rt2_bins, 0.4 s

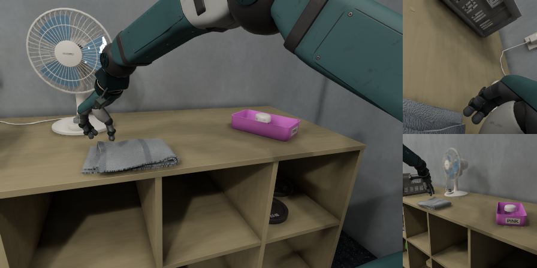R 721 355 745, 19 -20 -96, 66 75 -3, 49, tips 15 15 124, 22 79 125, 4 79 125. Camera 14 336 993, 88 -34 -34, -35 -94 4

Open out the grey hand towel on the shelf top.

0 134 133 126 131 129 123 92 128 124 128 128 132 128 128 131 128
